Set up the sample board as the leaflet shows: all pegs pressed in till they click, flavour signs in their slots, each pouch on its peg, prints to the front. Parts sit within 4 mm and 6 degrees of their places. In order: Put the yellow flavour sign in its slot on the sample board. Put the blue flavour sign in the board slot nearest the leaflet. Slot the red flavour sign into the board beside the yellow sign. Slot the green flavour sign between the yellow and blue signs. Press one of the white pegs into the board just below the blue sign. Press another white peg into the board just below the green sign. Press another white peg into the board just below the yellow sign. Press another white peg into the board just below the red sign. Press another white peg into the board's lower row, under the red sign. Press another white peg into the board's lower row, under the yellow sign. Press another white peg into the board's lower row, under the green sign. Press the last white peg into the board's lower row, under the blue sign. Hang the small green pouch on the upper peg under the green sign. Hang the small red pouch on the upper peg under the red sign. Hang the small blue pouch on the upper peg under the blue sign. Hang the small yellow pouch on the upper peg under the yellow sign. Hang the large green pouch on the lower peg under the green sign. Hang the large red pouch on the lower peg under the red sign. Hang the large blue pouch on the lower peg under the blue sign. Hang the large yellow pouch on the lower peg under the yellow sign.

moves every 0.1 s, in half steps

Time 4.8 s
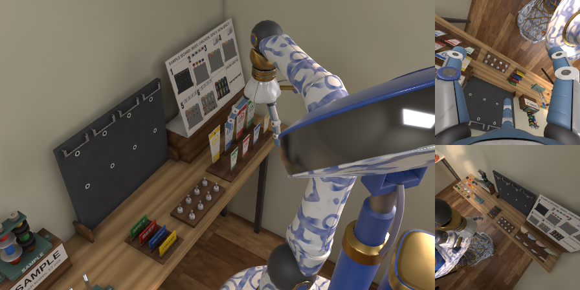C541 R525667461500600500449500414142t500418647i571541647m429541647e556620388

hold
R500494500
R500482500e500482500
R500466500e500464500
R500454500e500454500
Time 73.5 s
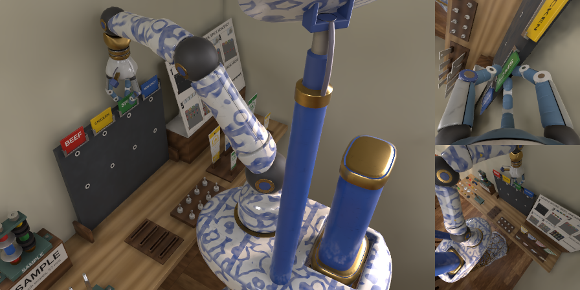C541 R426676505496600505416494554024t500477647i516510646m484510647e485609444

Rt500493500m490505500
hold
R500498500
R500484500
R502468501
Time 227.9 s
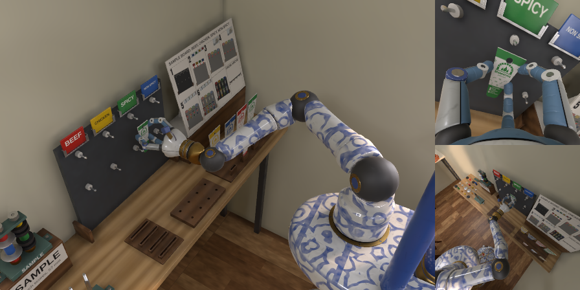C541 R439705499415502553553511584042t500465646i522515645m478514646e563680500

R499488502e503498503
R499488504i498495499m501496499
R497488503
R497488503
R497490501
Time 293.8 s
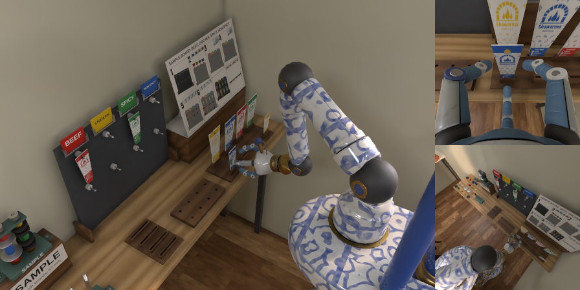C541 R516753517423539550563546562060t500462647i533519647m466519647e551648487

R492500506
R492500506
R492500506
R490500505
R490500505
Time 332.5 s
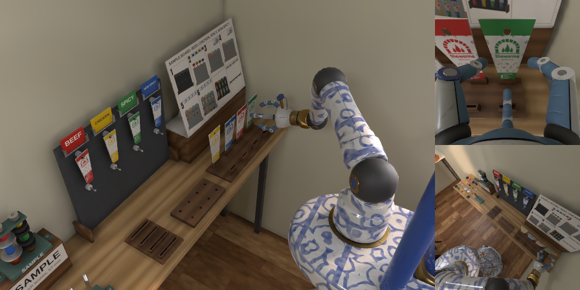C541 R539747579420530551559548565078t500453646i541524646m459523646e579661502

R492498506
R490498505
R490500505
R492500506
R494498506
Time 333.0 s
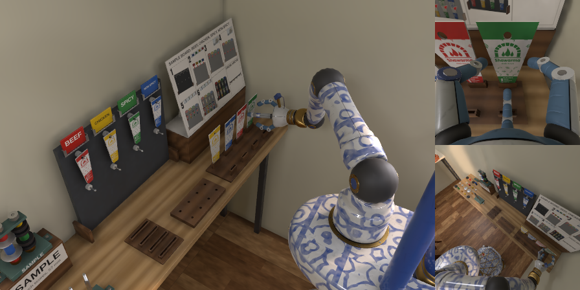C541 R536747580419530551559548565078t500453646i541524646m459523646e578662502

R492498506
R492498506
R492498506
R492500506
R492500504
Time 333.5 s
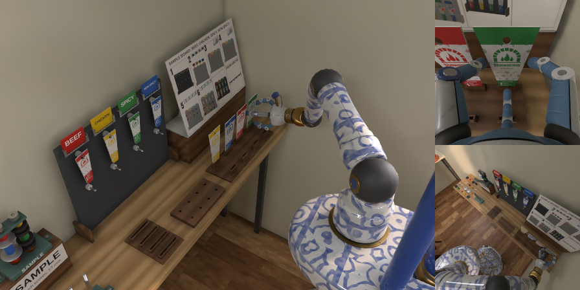C541 R534747582419530551559548565078t500453646i541524646m459523646e577663502

hold
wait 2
Rt500505500i496498500m504498500
hold
Ri496498500m504498500
Ri497498500m503498500
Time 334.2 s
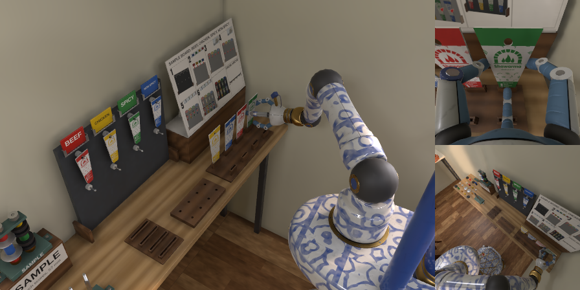C541 R534747582420530551559548565070t500457646i538522647m463522646e577663502

Rt500503500i496497500m504498500
hold
Rt500504499i496497499m504498499
Ri495497499
Rt500504500
Rt500503500i497497500m500500501
Rt500502500i498497500m499501501
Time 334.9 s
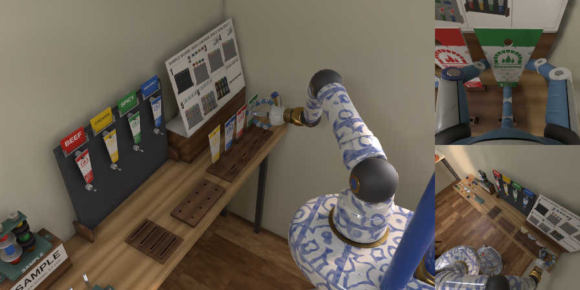C541 R534747582420530551559548565065t500459647i537522647m467519646e577663502

Ri499497500
Rm499501500
Rt500501500i498498500
Rm499500500
R500498500i499498500m499500500
R500496500e490498497
R498494499
R498490499
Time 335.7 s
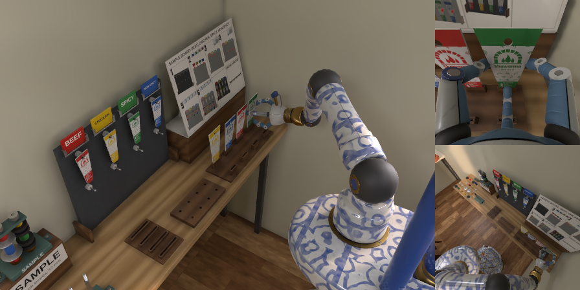C541 R534747582420530551559548565067t500458647i537522647m465520647e576663502

R500486500
R502484501
R500486500
R500488500
R500492500
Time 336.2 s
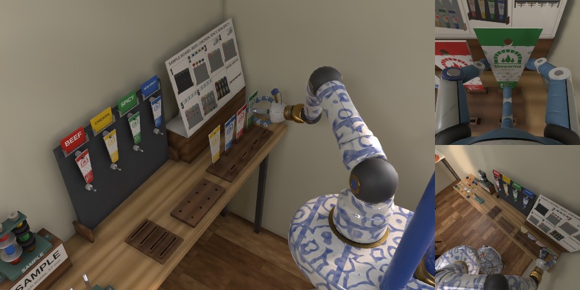C541 R534743582420530551559548565067t500458647i537522647m465520647e576660501

hold
hold
R500496500
R501490498
R503484499
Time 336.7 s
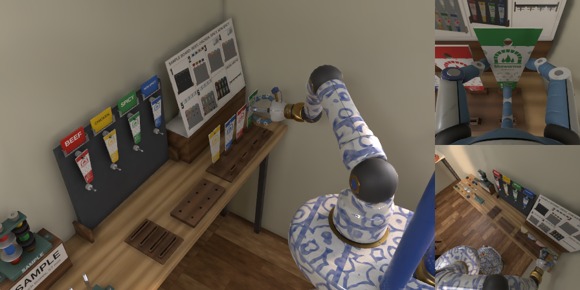C541 R534742582420530551559548565067t500458647i537522647m465520647e576659501

R502480501
R502476501
R503474497
R517476486499500497500
R531478476
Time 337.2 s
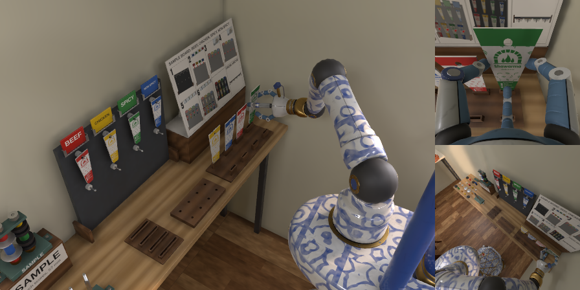C541 R536736580420531552560547565067t500458647i537522647m465520647e577653499

R544482461497500495500
R545486451497500495500
R525492441497498495500
R500496435
R477498434
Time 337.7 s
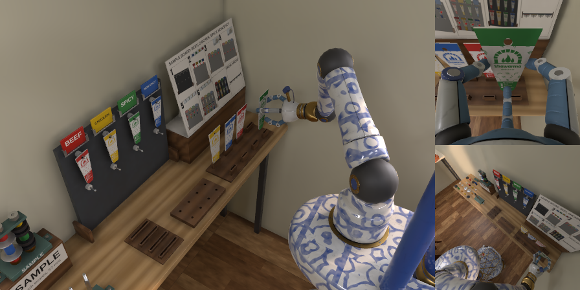C541 R543733566421534551562546564067t500458647i537522647m465520647e578642495

R462500436e472474481
R457500438
R456500440
R458500439
R458500439
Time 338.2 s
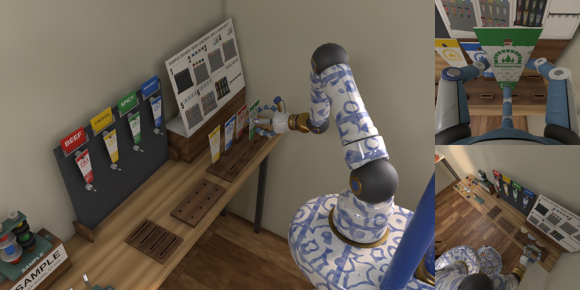C541 R532733549421534551562546564067t500458647i537522647m465520647e572636490

R455500438
R457500438e469486480
R457500438
R456500440
R456500440
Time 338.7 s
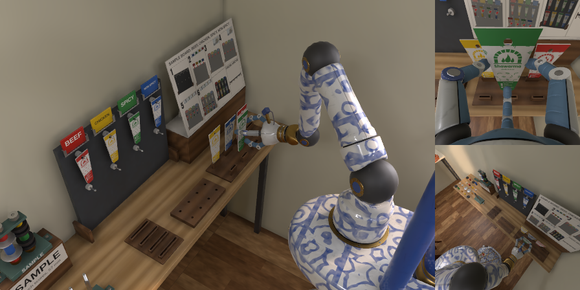C541 R521733535421534551561546564067t500458647i537522647m465520647e565632485

R458502439
R457500438
R457500438e464494476
R457498438
R457498438
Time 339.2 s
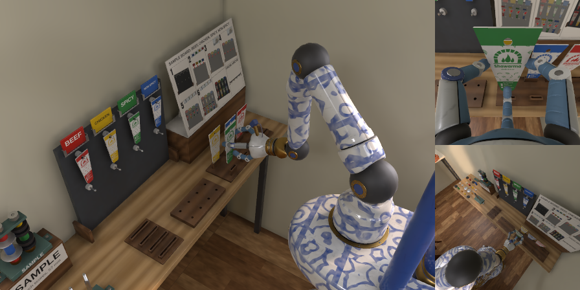C541 R509733516421534551561546564067t500458647i537522647m465520647e557630479

R458498439
R456500440
R451504443
R446506445
R442504452e457504470
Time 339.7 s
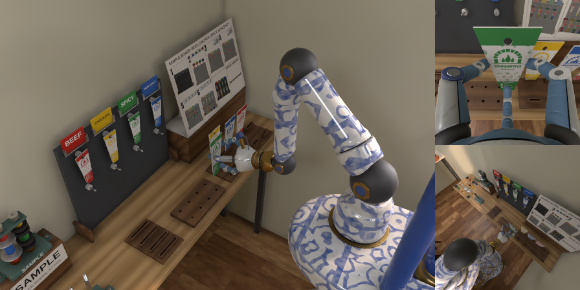C541 R496734501421534551561546564067t500458647i537522647m465520647e548631473

R440502458
R437504461
R436504465
R435504467
R435504467
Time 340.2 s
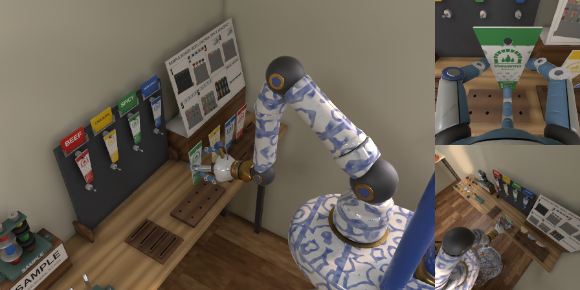C541 R479735491421534551561546564067t500458647i537522647m465520647e539632465

R434508469
R432510476
R430516489
R431520499
R432524508
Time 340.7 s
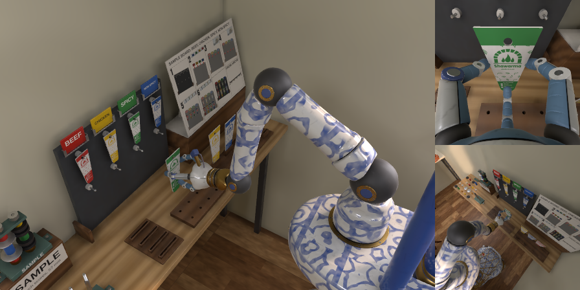C541 R463739487421534551561546564067t500458647i537522647m465520647e531638461

R436526518e475536494
R436526522
R438524523
R444516524
R452508527
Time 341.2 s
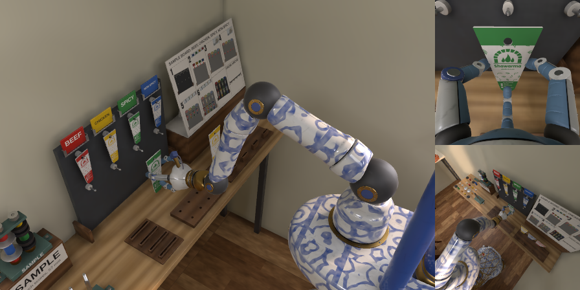C541 R445745493421534551561546564067t500458647i537522647m465520647e526648460

R465502525
R477500520
R488498511
hold
hold
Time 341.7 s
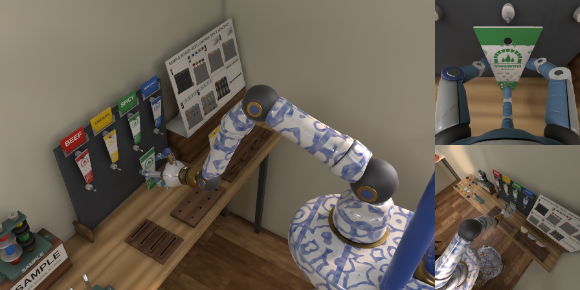C541 R440745496421534551561546564067t500458647i537522647m465520647e525650461

R500498500
R499494502
R497490503
R495490503
R495490503498502499500
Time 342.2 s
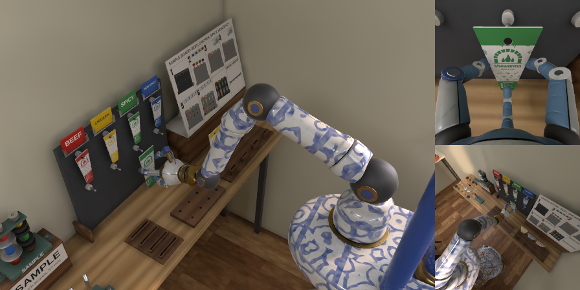C541 R439744497421534551561546564067t500458647i537522647m465520647e525649461

R495488503
R495488503
R494492505
R492494504
R492496506
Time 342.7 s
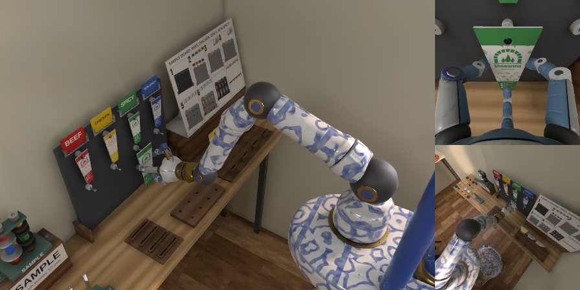C541 R438741498421535551562547563067t500458647i537522647m465520647e526648461

R492498506
R492500506
R492500506
R492498506
R492498506
